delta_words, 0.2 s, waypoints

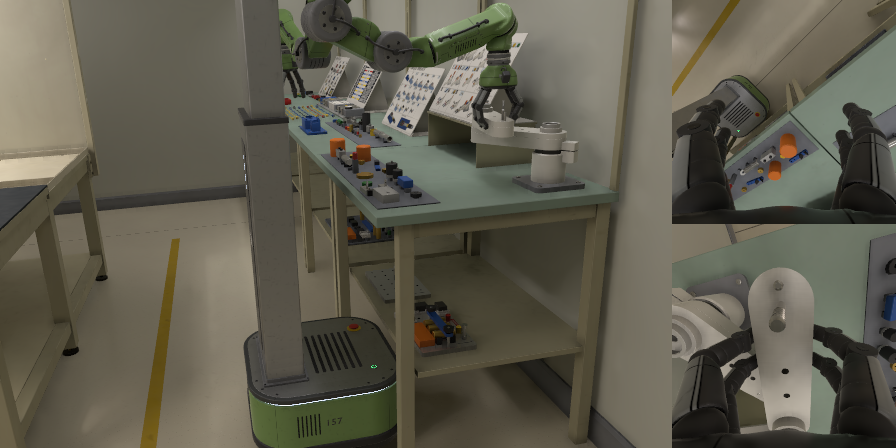R 417 241 1578, 1 100 -1, -100 1 -1, 50, tips 18 -33 146, 18 33 147, -18 35 146, -18 -33 147. L -184 205 2173, 0 100 0, 52 0 85, 126, tips 18 74 147, 18 -74 147, -18 -74 147, -18 74 147. Base. Camera 1196, -1 30 95, 100 4 0

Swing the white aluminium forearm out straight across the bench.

R left 70 away 20 cw 30 close 14t500527491i500463486m500460485r500539484 L left 2 down 1 away 1 cw 1 B500500500
